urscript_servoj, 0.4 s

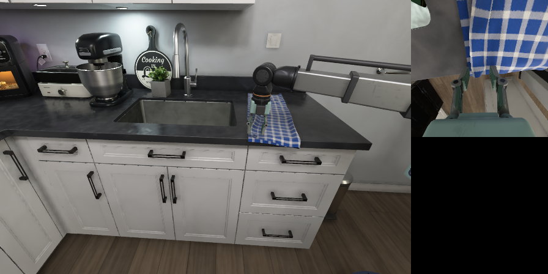R joints -64 92 124 124 -2 -92 71, 370 633 947, 3 -1 -100, -13 -99 0, 42. Torso joints 656. Base. Camera -341 804 1314, 87 5 -50, 6 -100 1
servoj([-1.1137, 1.6102, 0.124, 0.124, -0.0328, -1.6008, 1.2380])
rq_move(142)
set_torso([0.656])
set_base([0.000, 0.000, 0.0000])

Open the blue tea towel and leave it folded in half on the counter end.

servoj([-1.1155, 1.5937, 0.124, 0.124, -0.0327, -1.5833, 1.2358])
rq_move(172)
